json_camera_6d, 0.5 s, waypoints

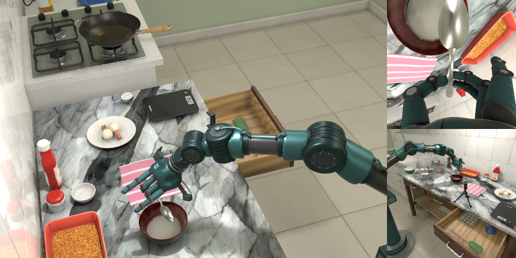R -137 197 1536, -56 59 59, -60 20 -78, 7, tips 0 -16 128, 35 83 143, 12 8 130, -12 9 131, -35 87 141. Camera 2106, -3 -76 -65
{"arm": {"position": [-0.137, 0.197, 1.536], "rotation": [0.575, 0.783, -0.236, -0.597, 0.205, -0.775], "gripper": 0.007, "thumb": [0.000, -0.016, 0.128], "index": [0.035, 0.083, 0.143], "middle": [0.012, 0.008, 0.130], "ring": [-0.012, 0.009, 0.131], "little": [-0.035, 0.087, 0.141]}}

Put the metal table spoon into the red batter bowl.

{"arm": {"position": [-0.161, 0.219, 1.547], "rotation": [0.706, 0.701, 0.106, -0.324, 0.452, -0.831], "gripper": 0.000, "thumb": [0.000, -0.014, 0.128], "index": [0.035, 0.082, 0.143], "middle": [0.012, 0.006, 0.129], "ring": [-0.012, 0.007, 0.129], "little": [-0.035, 0.092, 0.138]}}
